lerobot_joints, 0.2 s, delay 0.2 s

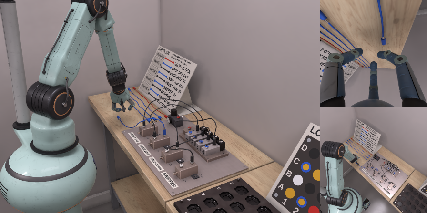R joints -23 29 132 -48 -20 -56, 400 252 63, 31 44 -84, -65 75 15, 34, tips 0 -37 147, 17 9 147, -16 9 147. Torso joints 318. Camera -279 -1015 755, 53 73 -44, 81 -59 -2
{"j1.pos": -23.2, "j2.pos": 29.3, "j3.pos": 132.4, "j4.pos": -48.2, "j5.pos": -20.2, "j6.pos": -55.6, "grip.pos": 24, "thumb_x.pos": 0.0, "thumb_y.pos": -37.4, "thumb_z.pos": 146.8, "index_x.pos": 16.9, "index_y.pos": 9.4, "index_z.pos": 146.5, "middle_x.pos": -16.2, "middle_y.pos": 9.5, "middle_z.pos": 146.9, "t1.pos": 318.3}

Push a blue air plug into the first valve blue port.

{"j1.pos": -26.1, "j2.pos": 28.0, "j3.pos": 132.4, "j4.pos": -40.3, "j5.pos": -14.9, "j6.pos": -31.7, "grip.pos": 24, "thumb_x.pos": 0.0, "thumb_y.pos": -37.2, "thumb_z.pos": 146.8, "index_x.pos": 16.9, "index_y.pos": 9.3, "index_z.pos": 146.6, "middle_x.pos": -15.5, "middle_y.pos": 8.8, "middle_z.pos": 146.9, "t1.pos": 318.3}
